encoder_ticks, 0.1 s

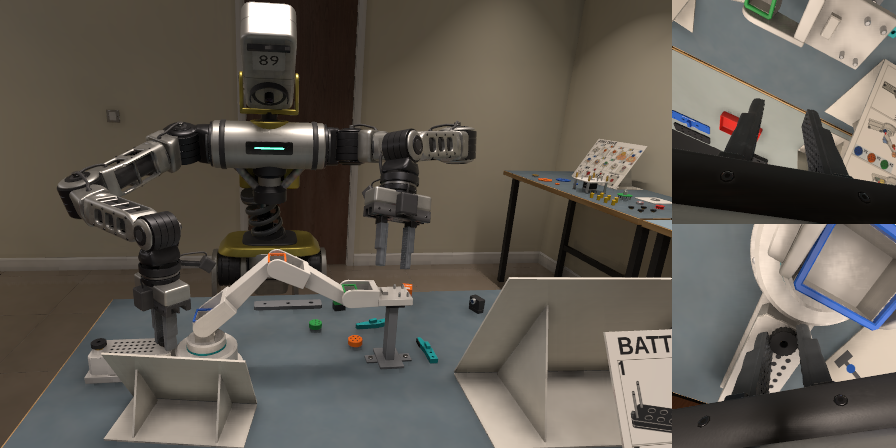R joints 70 36 -77 83 -106 89 -85, 505 -189 63, 0 0 -100, 76 65 0, 24. L joints 100 50 -94 96 -97 70 -121, 557 214 232, 43 -13 -89, -13 97 -20, 37. Torso joints 473. Base. Camera 1268 3 513, -95 14 -28, 14 99 4
2844,2455,1169,2992,839,3058,1082,24,3184,2613,980,3144,943,2844,672,37,473,0,0,2048

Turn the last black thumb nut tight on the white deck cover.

2828,2451,1194,2991,824,3071,1403,0,3184,2613,980,3144,942,2844,672,37,473,0,0,2048
